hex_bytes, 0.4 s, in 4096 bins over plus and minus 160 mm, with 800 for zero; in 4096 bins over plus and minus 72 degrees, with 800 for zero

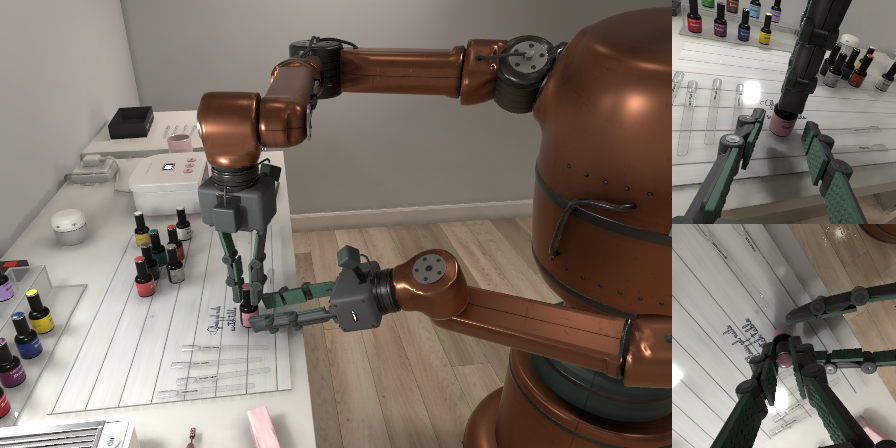R -139 459 638, 0 100 0, 98 0 -22, 16. L -106 495 630, -92 34 21, 22 0 98, 46. Camera 532, 0 48 88, 100 0 0

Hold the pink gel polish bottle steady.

7F980A811800800800FFB7EF7FB87A7FB83E7FEAAD
